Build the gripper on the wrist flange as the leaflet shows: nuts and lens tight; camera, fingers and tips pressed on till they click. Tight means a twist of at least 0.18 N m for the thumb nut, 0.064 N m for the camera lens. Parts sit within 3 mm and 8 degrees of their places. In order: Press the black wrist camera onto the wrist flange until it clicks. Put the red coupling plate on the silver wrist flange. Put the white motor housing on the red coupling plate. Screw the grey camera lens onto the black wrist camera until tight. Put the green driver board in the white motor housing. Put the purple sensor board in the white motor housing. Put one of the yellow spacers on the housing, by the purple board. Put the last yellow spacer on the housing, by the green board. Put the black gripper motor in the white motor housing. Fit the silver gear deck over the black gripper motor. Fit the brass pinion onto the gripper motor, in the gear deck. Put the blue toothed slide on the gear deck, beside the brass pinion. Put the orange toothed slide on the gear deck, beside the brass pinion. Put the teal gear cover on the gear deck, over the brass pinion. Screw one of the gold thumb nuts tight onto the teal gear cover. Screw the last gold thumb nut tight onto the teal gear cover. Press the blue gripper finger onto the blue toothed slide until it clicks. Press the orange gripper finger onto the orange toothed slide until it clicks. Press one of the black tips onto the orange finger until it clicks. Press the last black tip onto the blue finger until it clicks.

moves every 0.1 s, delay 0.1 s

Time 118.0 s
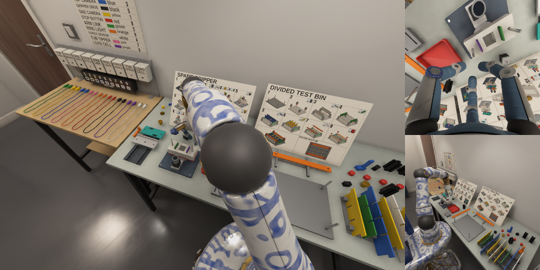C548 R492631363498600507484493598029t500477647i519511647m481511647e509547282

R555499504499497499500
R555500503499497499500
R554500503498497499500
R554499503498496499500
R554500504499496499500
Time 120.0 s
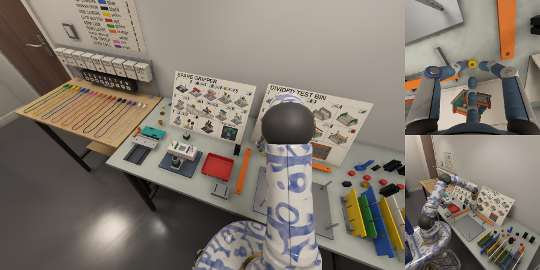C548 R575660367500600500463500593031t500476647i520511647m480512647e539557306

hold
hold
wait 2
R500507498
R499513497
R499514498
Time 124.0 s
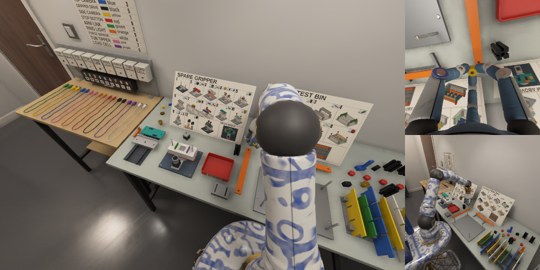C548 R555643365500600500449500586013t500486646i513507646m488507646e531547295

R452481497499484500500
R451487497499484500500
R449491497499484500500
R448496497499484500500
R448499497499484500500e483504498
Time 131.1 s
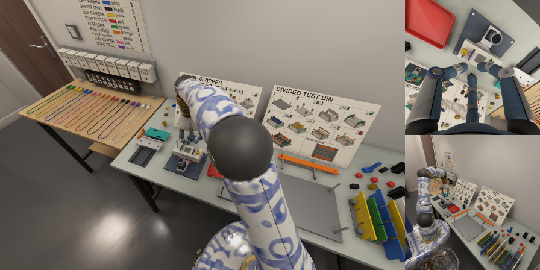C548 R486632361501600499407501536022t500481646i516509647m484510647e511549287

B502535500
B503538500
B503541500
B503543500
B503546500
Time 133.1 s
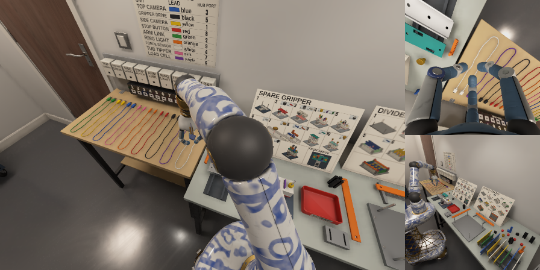C548 R486632361501600499407501536022t500481646i516509647m484510647e509549288

B502533500
B502530500
B502525500
B501521500
B501517500
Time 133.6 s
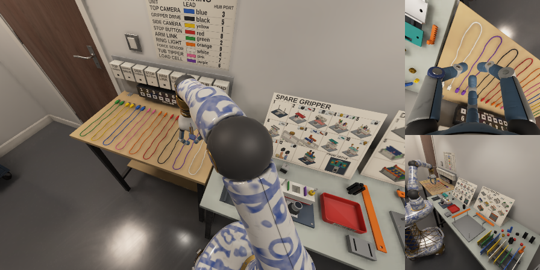C548 R486633361501600499407501536022t500481646i516509647m484510647e511549287

B501512500
B501508500
hold
hold
hold
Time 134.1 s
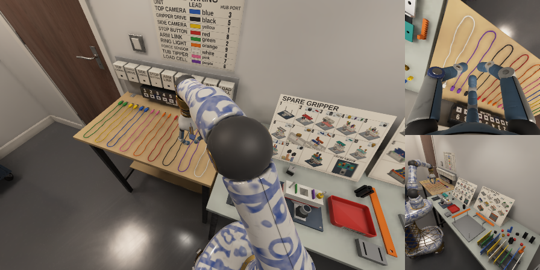C548 R486632361501600499407501536022t500481646i516509647m484510647e511549287

hold
hold
R513500509t500496501i504502500m496502500
R526500518
R536500525i503502500
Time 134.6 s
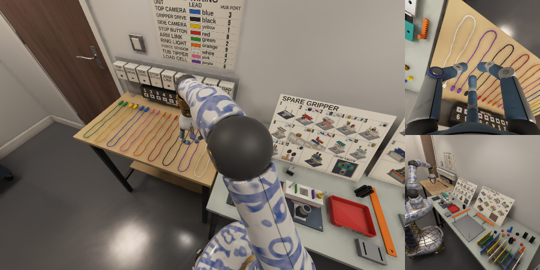C548 R488632362501600499407501536024t500480646i517510647m483510647e512549288

R539500527501501500500
R541499528
R541500528502501499500
R541502529
R540504528
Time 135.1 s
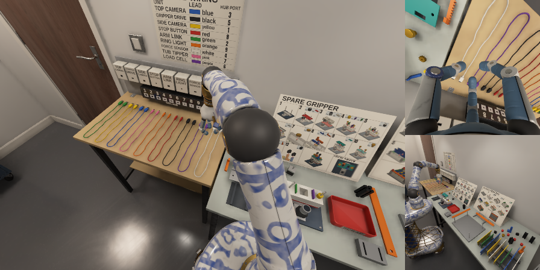C548 R509632377501600500407501537030t500477647i520512647m480512647e519553297

R540508528502501500500
R539513527
R537518526
R536522525502500499500e512524522
R535525524502501499500e512525521
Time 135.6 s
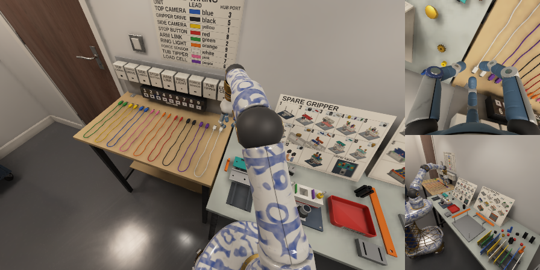C548 R530638392501600502408500538030t500477647i520512647m480512647e528563310

R534527524502501499500
R534529524
R532529523502500500500
R526527519
R519524514
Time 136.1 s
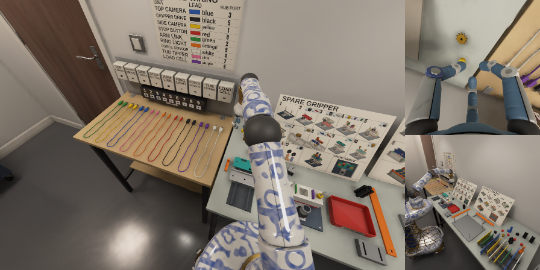C548 R549653405502600503408500539031t500477647i520512647m480512647e538580322

R509515507
hold
R499500500
hold
hold
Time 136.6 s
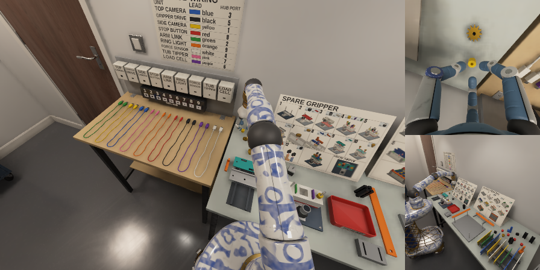C548 R554660408502600504408500539031t500477647i520512647m480512647e542588325

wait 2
R502507497498501501500
R503513495495501502500
R502514497
R501511500
R500506501
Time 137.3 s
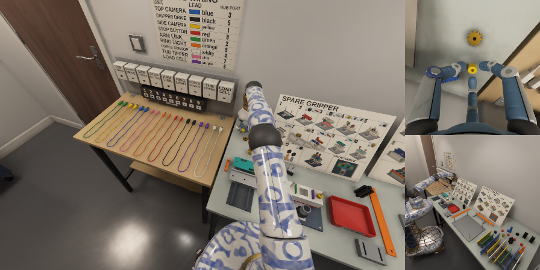C548 R555665407500600500408500540031t500477647i520512647m480512647e543592327

hold
hold
hold
Rt500507500i495497500m505497500
Rt500512500i490494500m510494500
Rt500506500i490494500m510494500
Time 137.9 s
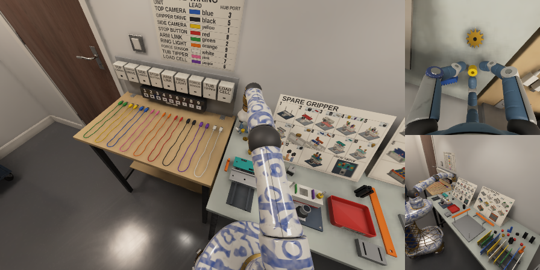C548 R555666407500600500408500540028t500479647i519511647m481511647e544594327

Rt500506500i495497500m505497500
Rt500503498i498499498m503499498
Rt500507497i494497496m507497496
Rt500509495i489494493m511494493
Rt500509495i488493493m511493493
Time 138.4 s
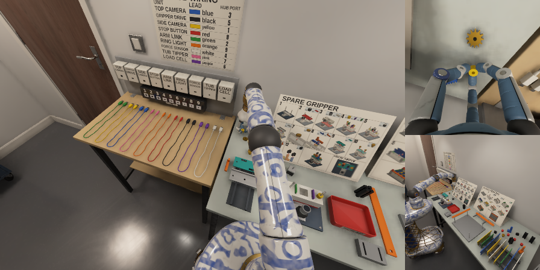C548 R555666407500600500408500540014t500487647i514508647m487508647e544594327

hold
R500496499m511494494
R500490498
R500483498
R499476497
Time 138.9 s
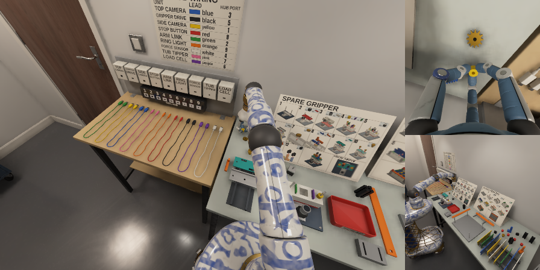C548 R555664407500600500408500540012t500488646i513508646m488507646e543592327

R500478497
R500488498
hold
hold
R500500500
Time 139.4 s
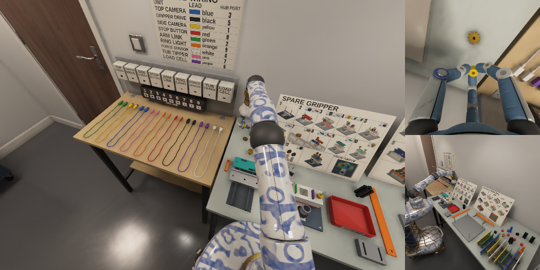C548 R555656406500600500408500540012t500488646i513508646m488507646e543588325

Rt500508496m511495495
hold
R502495493500501500500
R506486481500502500500
R510477470500505500500
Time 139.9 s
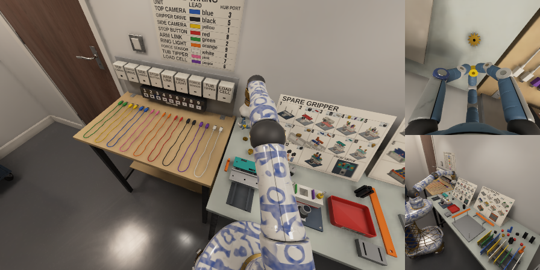C548 R555655404500600500409500541012t500488646i513508646m488507646e543586324

R512473463500509500500
R512472460499513500500e491455470
R512472460499516500500
R512474460499517500500
R513477459499518500500
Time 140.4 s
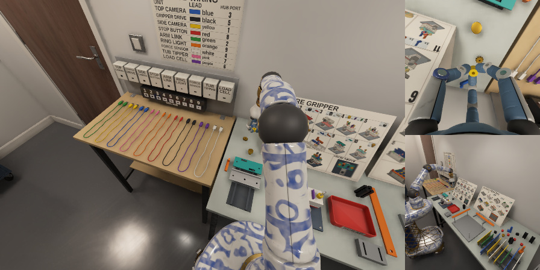C548 R562640382500600501422499562012t500488646i513508646m488507646e538556306

R514481458499518500500
R514486456498518500500
R515491455498518500500
R514495455499518500500
R515498455499518500500
